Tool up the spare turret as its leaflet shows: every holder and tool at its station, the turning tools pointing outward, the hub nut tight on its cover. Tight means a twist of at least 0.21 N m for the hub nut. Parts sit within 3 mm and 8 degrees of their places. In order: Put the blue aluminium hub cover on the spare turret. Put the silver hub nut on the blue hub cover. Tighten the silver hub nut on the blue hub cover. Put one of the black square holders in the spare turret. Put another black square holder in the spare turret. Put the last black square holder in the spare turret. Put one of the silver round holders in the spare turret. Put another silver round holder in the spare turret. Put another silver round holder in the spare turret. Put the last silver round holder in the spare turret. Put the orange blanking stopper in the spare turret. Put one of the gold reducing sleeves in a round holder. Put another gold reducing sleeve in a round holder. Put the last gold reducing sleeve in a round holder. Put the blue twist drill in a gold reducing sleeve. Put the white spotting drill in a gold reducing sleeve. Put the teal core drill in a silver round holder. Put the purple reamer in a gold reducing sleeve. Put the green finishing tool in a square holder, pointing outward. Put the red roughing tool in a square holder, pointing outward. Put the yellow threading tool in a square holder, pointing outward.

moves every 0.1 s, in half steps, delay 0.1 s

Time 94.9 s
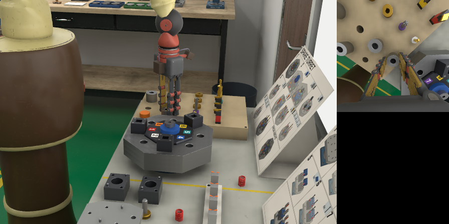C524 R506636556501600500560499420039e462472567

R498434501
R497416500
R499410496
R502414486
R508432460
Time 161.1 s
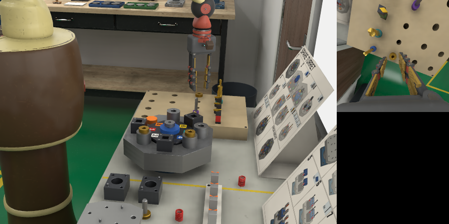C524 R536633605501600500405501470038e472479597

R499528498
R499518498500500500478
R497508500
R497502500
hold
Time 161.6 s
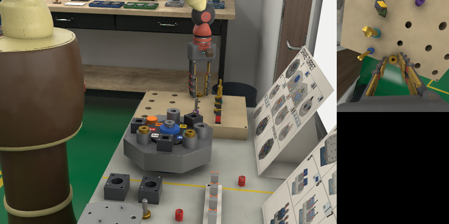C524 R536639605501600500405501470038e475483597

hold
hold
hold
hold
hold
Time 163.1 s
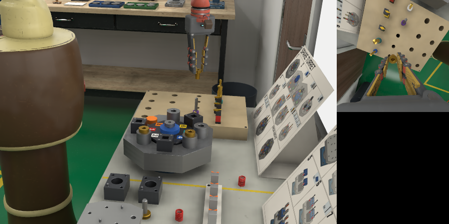C524 R532612595502600500405502470026e462465591

R455498373
R454498368
R455496370
R454498371
R455498373
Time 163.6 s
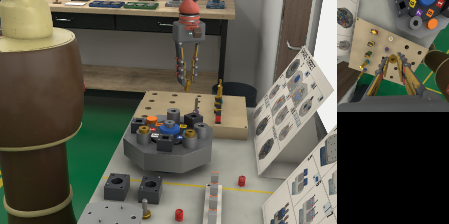C524 R521612561501600501405502470026e456461574

R457498379
R463498399
R470498423
R481500452
R491504477
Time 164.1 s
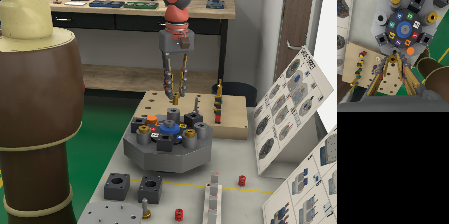C524 R511612533501600501404501470026e451461560

R497506495
R497506500500500500500
hold
hold
R498496501
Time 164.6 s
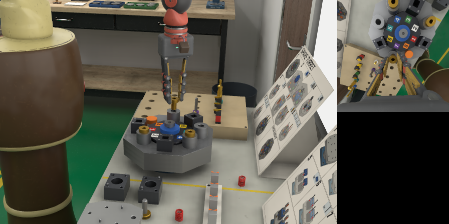C524 R511614532501600500405501470026e452462557

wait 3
R497496502
hold
R498494504
hold
R497496502
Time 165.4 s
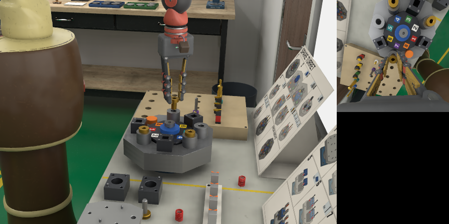C524 R511614532501600500404501470026e452462558

hold
R496498501
R496500501
R496506501
R497512502
R497512502
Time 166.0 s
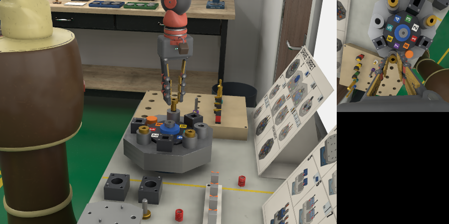C524 R510616532501600500405501470026e452462557

R498506501
R498500501
hold
hold
R497508502
R497518502
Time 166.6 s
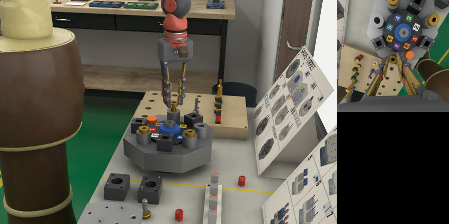C524 R511618532501600500405501470026e453464557

R498520501
R498516501500500500510
R497508502500500500509
hold
hold
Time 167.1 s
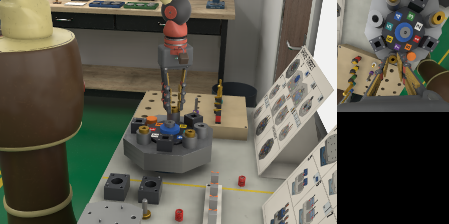C524 R511622532501600500404501470026e456467556

hold
hold
R496496501
R496486501
R497474502
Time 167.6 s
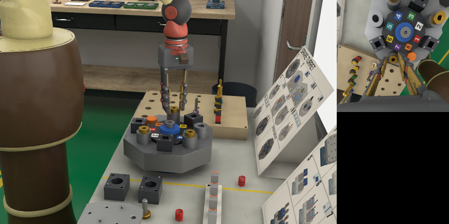C524 R511622532501600500405501470035e456467556

R500466507
R503470515
R517480532
R532492553500500500495
R547498577
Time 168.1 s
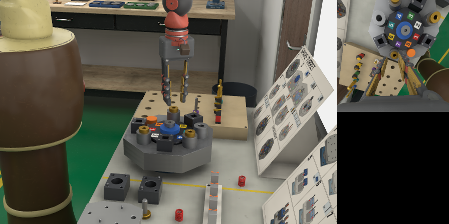C524 R512616535501600500405501470035e454463559

R554496594
R558494604
R559496605
R561496604
R562496606
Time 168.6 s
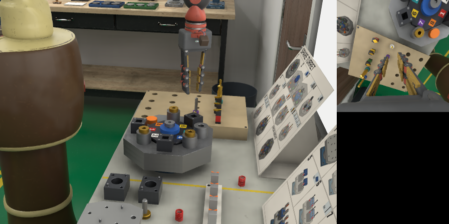C524 R527616560500600500404500470030e462466572

R563496607500500497500
R562496606
R561494604
R557496599
R549496583
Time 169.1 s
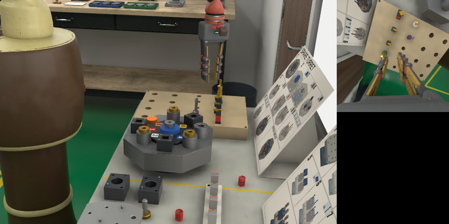C524 R545616588501600499404500471030e470472587

R536498562
R522500538
R510504518
R502506503
R499506498
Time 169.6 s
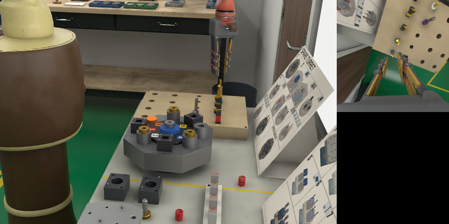C524 R554617603501600499404501470030e475477595

hold
hold
hold
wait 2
R498496497
hold
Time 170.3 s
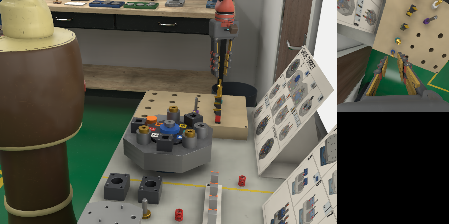C524 R554618603501600500404501470030e475478595

hold
hold
R497506500
R499516498
R499530498
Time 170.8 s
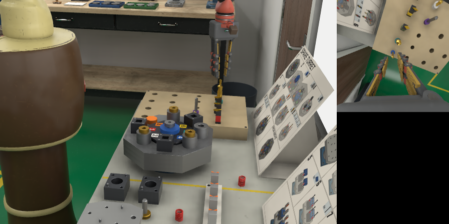C524 R554620603501600500404501470030e476479595

R499538498
R496548498
R499550498
R499548498
R499542498
